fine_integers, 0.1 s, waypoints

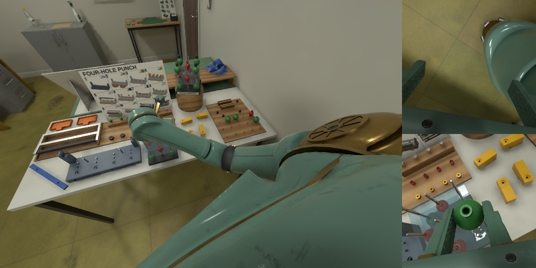R 509 -170 993, 53 -41 -74, -60 -80 0, 35. L 97 335 749, 0 0 -100, 0 -100 0, 110. Base. Head -38 51. Camera 109 -47 1418, 49 -39 -78, -62 -79 0
50892,-17021,99289,25901,-8672,9966,3491,9699,33548,74932,-31412,-1,16,11000,0,0,0,-6662,8917

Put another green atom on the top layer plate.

52260,-6993,99742,27145,-6319,10432,2501,9691,33556,74955,-31416,-1,9,11000,-1,4,0,-6642,8920
